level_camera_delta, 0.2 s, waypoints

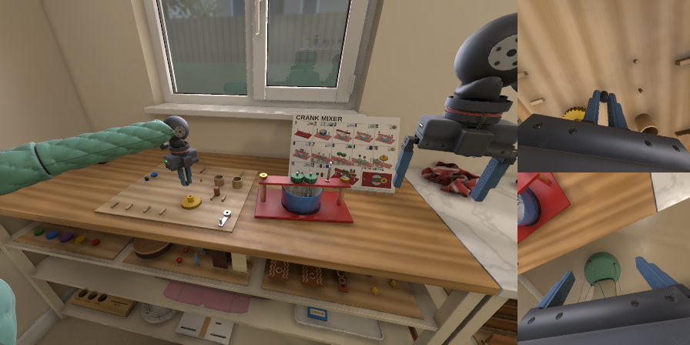R 323 199 315, 0 100 0, 93 0 -37, 110. L -284 410 687, 1 100 0, 67 0 75, 15. Base. Camera 460, 0 48 88, 100 0 0

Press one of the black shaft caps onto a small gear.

R500500500 L529493494500500500494
